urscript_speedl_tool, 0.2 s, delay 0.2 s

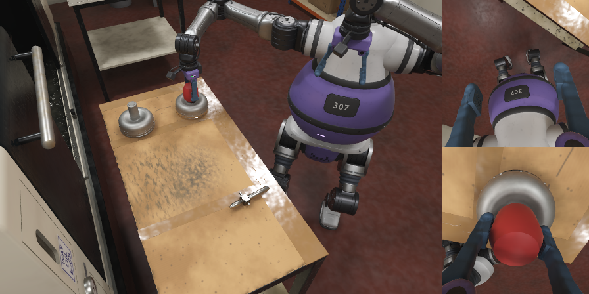R -121 782 1016, 0 100 0, -42 0 91, 59. L 316 497 717, 0 100 0, -94 0 35, 100. Camera 870, 0 74 68, 100 1 0

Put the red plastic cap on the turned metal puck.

speedl(in_tool([0.001, 0.001, 0.009, 0.00, 0.00, 0.00]), a=5) # right
rq_move(116) # right
speedl(in_tool([0.000, 0.000, 0.000, 0.00, 0.00, 0.00]), a=5) # left
rq_move(0) # left
